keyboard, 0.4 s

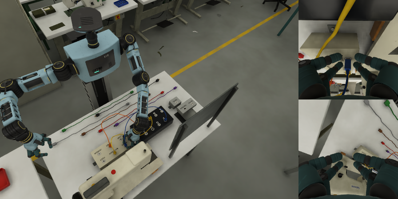R -501 1009 331, 25 97 -8, 30 0 95, 20, tips 19 -19 109, 19 18 108, -19 21 131, -19 -21 131. L -76 1233 455, -40 86 -31, 61 0 -79, 24, tips 19 20 109, 19 -20 109, -19 -21 131, -19 21 131. Base. Camera 1306, 5 83 56, 100 -6 0

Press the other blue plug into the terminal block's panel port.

L> r16 w2 k1 j1 x1
